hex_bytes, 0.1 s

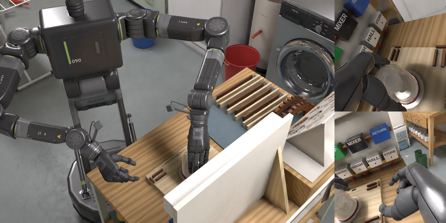R -140 1098 766, 80 57 18, 22 0 -98, 30, tips 15 16 124, 15 78 126, 7 44 74, -10 40 66, -21 39 60. L 67 1138 848, 0 100 1, 9 -1 100, 96, tips 15 10 123, 21 -105 124, 4 -105 126, -13 -105 121, -28 -103 103. Base. Camera 2107, -2 72 69, 100 2 0

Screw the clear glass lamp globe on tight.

800800800800800800AEE8008008008008008008008008008008008008008008008037F97FD802801652000800800800800800800800800800800800800800800800800800800
